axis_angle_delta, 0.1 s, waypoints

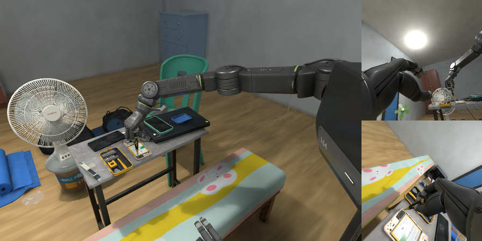R 681 -274 100, 5 -1 -100, 58 81 2, 5, tips 13 30 104, 20 48 105, 4 49 105, -8 36 46, -19 35 42. L 399 83 109, 53 -82 -19, -42 -7 -90, 41, tips 12 -13 105, 20 -66 106, 5 -66 105, -8 -34 55, -18 -33 50. Camera 416 414 602, 11 -86 -50, -99 -13 0

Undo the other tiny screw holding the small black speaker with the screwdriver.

right position: -0.1 0.0 0.4; rotation: -0.01 -0.02 -1.00 25.8; gripper: 0.0; thumb: -0.1 1.3 -0.5; index: -0.2 -0.8 -0.3; middle: 0.1 -0.7 -0.3; ring: 0.0 -0.2 0.2; little: 0.0 0.0 0.0
left position: 0.0 0.0 0.0; rotation: 0.89 -0.46 0.02 0.4; thumb: 0.0 0.0 0.0; ring: 0.0 0.0 0.0; little: 0.0 0.0 -0.1
